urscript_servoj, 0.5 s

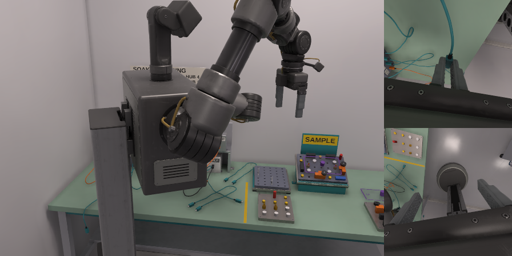R joints 153 -4 -135 101 -28 53 -161, 456 -29 559, 0 0 -100, 0 -100 0, 110. L joints 78 -10 115 138 57 -17 -58, 183 451 191, -36 19 -91, -49 -87 0, 12. Torso joints 920. Base. Camera -158 -1003 883, 27 90 -33, 96 -29 0
servoj([2.6680, -0.0655, -2.3576, 1.7615, -0.4889, 0.9315, -2.8025]) # right
rq_move(0) # right
servoj([1.3618, -0.1738, 2.0152, 2.4068, 0.9962, -0.2955, -1.0167]) # left
rq_move(228) # left
set_torso([0.920])
set_base([0.000, 0.000, 0.0000])

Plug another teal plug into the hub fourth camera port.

servoj([1.2909, 0.0316, 2.0244, 2.4023, 1.0023, -0.5629, -1.5600]) # left
rq_move(255) # left
set_base([0.000, 0.000, -0.0001])
